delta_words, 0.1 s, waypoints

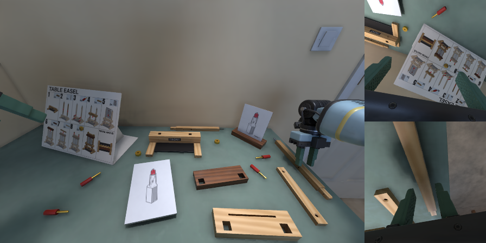R 479 399 350, -1 94 -35, 100 0 -3, 34. L -359 137 237, 14 82 56, -99 15 4, 110. Base. Camera 438, 0 52 86, 100 0 0

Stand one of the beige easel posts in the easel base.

R left 2 down 22 near 9 tipaway 0 L right 1 near 1 B500500500
